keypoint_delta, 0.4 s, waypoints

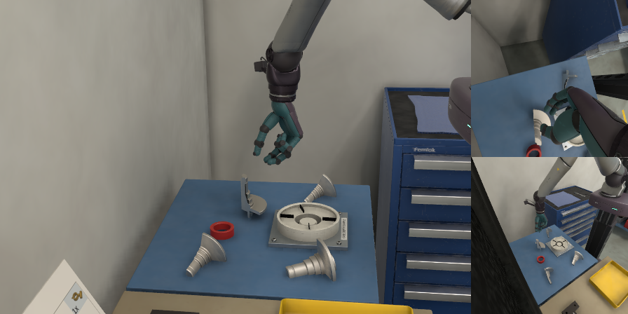R 49 566 1418, -57 77 -30, 68 64 35, 24, tips 15 27 124, 23 66 125, 6 66 125, -10 40 66, -21 39 59. Base. Camera 690, -1 37 93, 100 3 0

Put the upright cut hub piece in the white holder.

R489480450496519600517515563t500500500i500500500m500500500r500500500l500500500
